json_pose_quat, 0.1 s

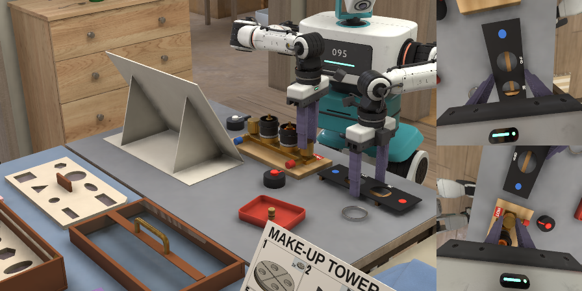R 461 77 75, 0 0 -100, 100 -4 0, 35. L 503 275 20, 0 0 -100, -97 24 0, 83. Base. Camera 1863 886 791, -72 -57 -41, -61 79 -3
{"right": {"position": [0.461, 0.077, 0.075], "rotation": [0.001, -0.720, -0.694, -0.001], "gripper": 0.035}, "left": {"position": [0.503, 0.275, 0.020], "rotation": [0.001, 0.615, -0.788, -0.002], "gripper": 0.083}, "base": [0.000, 0.000, 0.000]}

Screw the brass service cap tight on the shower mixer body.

{"right": {"position": [0.460, 0.077, 0.075], "rotation": [0.001, -0.865, -0.502, -0.001], "gripper": 0.029}, "left": {"rotation": [0.001, 0.615, -0.789, 0.000], "gripper": 0.073}}
